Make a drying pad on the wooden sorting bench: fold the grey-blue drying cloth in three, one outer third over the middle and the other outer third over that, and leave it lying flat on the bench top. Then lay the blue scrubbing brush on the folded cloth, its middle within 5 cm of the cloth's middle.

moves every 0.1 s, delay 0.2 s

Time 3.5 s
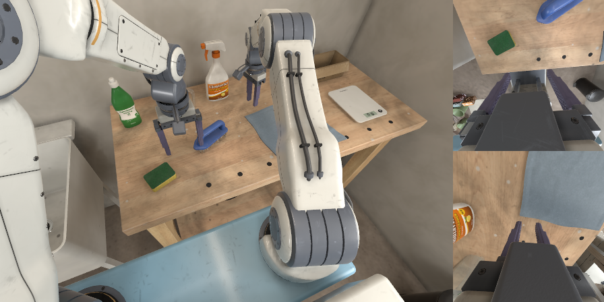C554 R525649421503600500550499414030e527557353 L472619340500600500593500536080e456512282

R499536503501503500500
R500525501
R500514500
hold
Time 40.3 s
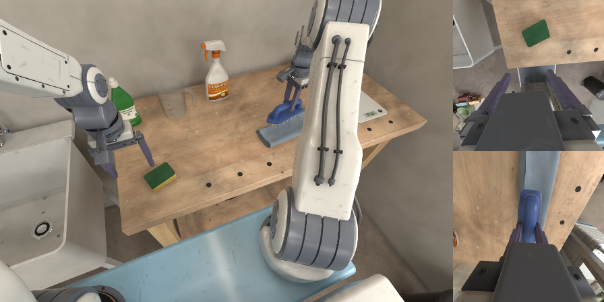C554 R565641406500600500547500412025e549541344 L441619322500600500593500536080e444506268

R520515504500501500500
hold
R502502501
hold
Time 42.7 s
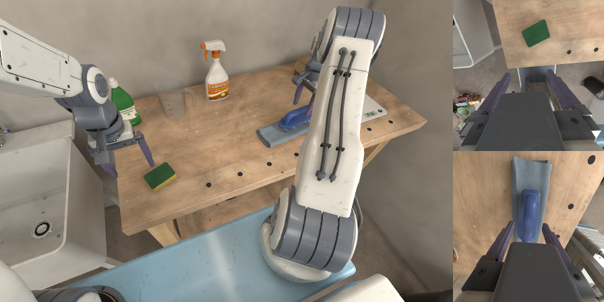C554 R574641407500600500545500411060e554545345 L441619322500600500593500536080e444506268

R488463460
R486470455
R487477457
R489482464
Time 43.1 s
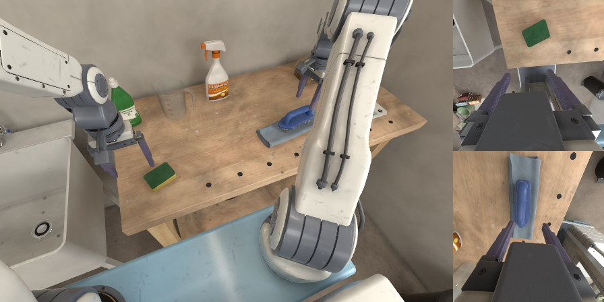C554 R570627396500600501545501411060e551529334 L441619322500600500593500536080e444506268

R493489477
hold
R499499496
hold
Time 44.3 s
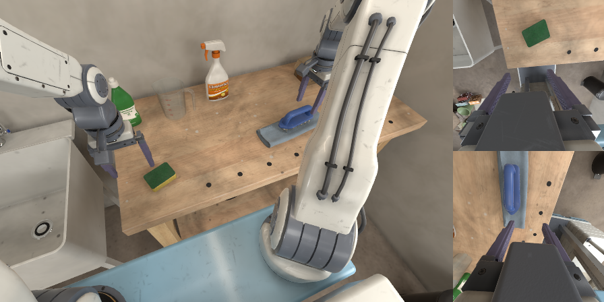C554 R567623387500600500545500411060e548521326 L441619322500600500593500536080e444506268

hold
hold
hold
hold
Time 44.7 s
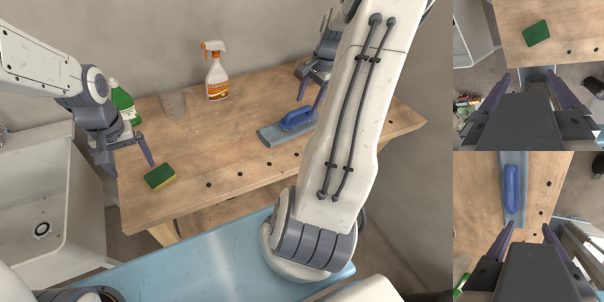C554 R567623387500600500545500411060e548521327 L441619322500600500593500536080e444506268

hold
hold
hold
hold
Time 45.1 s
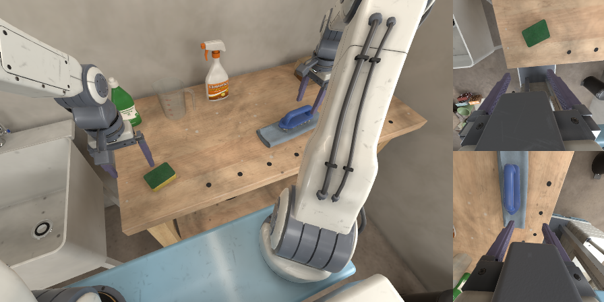C554 R567623387500600500545500411060e548521327 L441619322500600500593500536080e444506268

done
